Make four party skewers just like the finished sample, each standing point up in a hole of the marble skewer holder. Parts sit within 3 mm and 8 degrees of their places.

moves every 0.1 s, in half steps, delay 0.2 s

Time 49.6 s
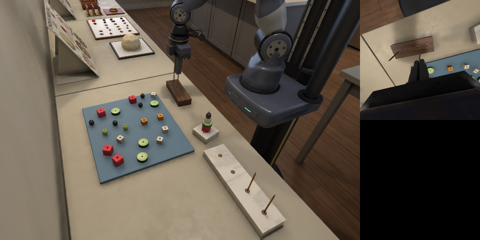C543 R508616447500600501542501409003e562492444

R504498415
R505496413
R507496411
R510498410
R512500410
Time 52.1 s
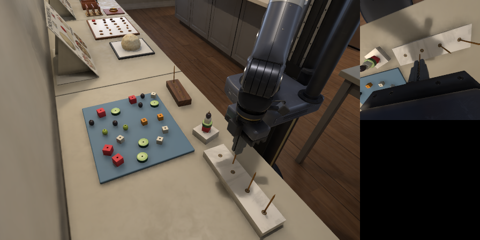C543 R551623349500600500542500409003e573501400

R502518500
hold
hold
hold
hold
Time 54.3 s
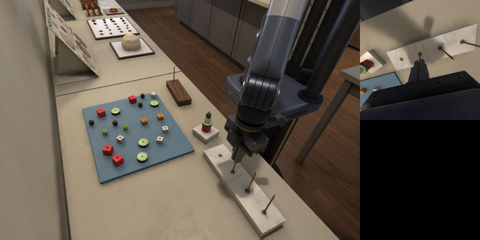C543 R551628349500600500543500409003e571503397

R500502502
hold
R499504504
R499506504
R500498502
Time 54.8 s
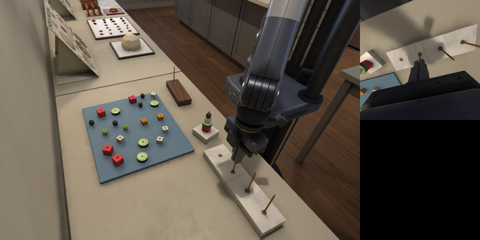C543 R551629349500600500543500409003e571503397

hold
hold
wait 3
R499498504
hold
hold
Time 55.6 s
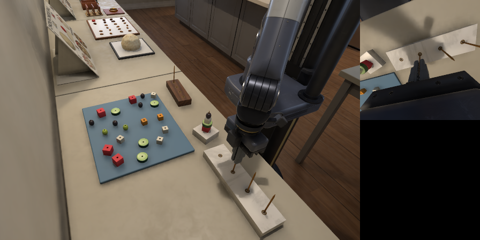C543 R551628349500600500543500409003e571503397

R501498502
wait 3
R500500502
R500502502
hold
R499502504
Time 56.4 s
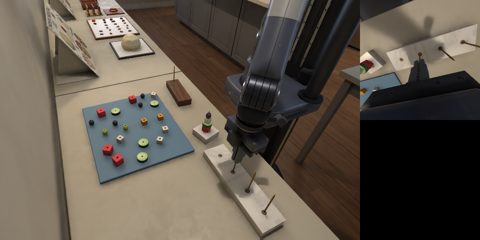C543 R551628349500600500543500409003e571503397

R499504504
hold
R500502502
R500502502
R501502502
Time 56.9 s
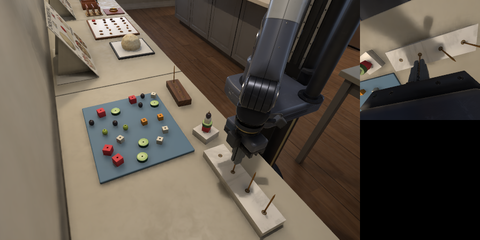C543 R551629349500600500542500409003e571503396

R501502504
R499502504
R500502502
R500504502
hold
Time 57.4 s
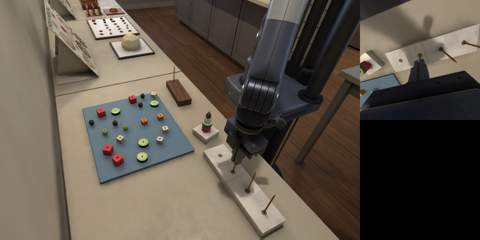C543 R551630349500600500543500410003e571504396

hold
R499500504
R500502502
R500504502
hold
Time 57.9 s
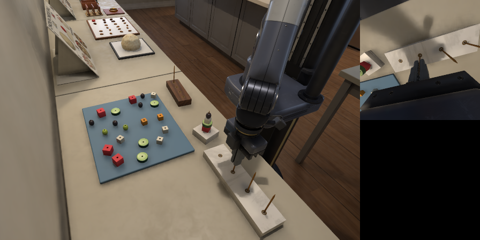C543 R551631349500600500543500409003e571504395

R499502504
R499502504
R499502504
R501502502
R501502502
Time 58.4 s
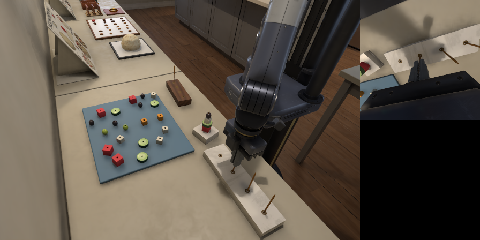C543 R551632349500600500543500410003e570504395

hold
R500500502
R500502502
hold
R500502502
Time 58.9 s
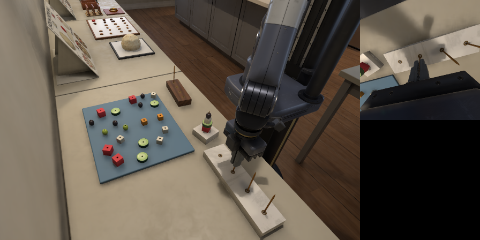C543 R551632349500600500543500409003e570505394

R499502504
R499502504
R500502502
R500504502
hold
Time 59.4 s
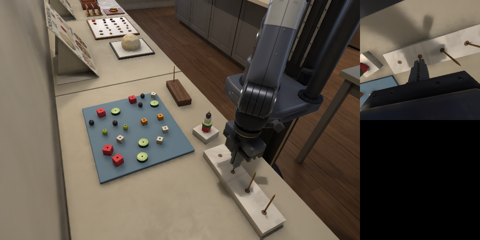C543 R551633349500600500542500409003e570505394

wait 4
R499502504
hold
R501502504
hold
R501504502
R502502500
hold
R500502500
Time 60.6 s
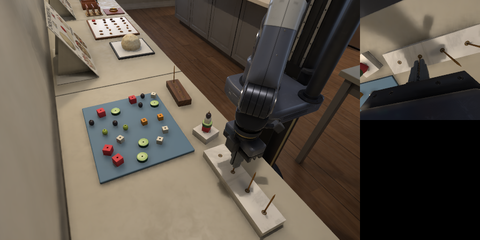C543 R551633349499600500542500409003e570505393

R498502500
R498502501
R495502503
hold
R497502503
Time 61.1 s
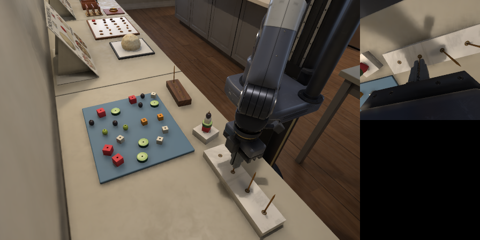C543 R551633349500600500543500409003e570506393

R497502505
R498502508
hold
hold
R502504509
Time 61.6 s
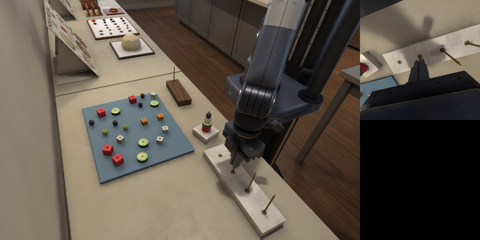C543 R551633349500600499542499409003e570505394

hold
R504502507
hold
R505502505
R505504503
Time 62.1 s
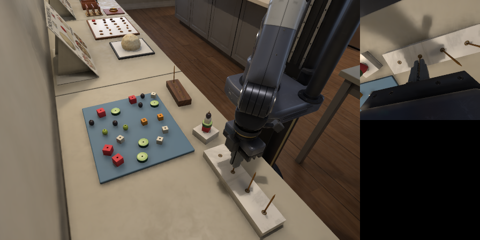C543 R551633349499600499542499409003e570505394

hold
R502502500
R500502498
R499502498
hold
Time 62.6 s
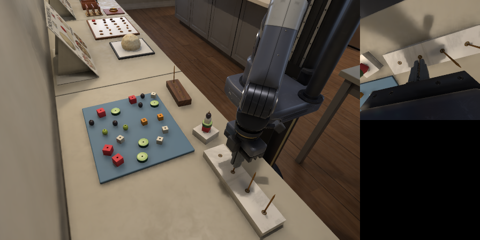C543 R551633349499600500542500409003e570505393

R496502499
R494502499
R494502499
R494502501
R493502502
